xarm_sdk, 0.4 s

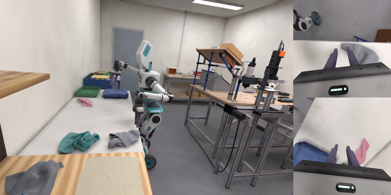R 461 -27 1063, 16 6 -98, 85 49 17, 36. L 232 642 882, 0 0 -100, -17 98 0, 38. Base. Camera 397 1733 1455, -19 -94 -29, -98 17 9
right.set_servo_cartesian([460.7, -27.1, 1063.4, 170.0, 1.6, 119.5])
right.set_gripper_position(239)
left.set_servo_cartesian([232.5, 642.2, 882.4, 179.8, 0.0, -169.9])
left.set_gripper_position(251)
base.move(0.0, 0.0, 0.0)

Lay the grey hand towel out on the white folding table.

right.set_servo_cartesian([460.7, -26.9, 1063.4, 170.0, 1.6, 119.5])
left.set_servo_cartesian([233.2, 644.9, 845.6, 179.9, 0.0, -169.9])
base.move(0.1, 0.0, 0.0)
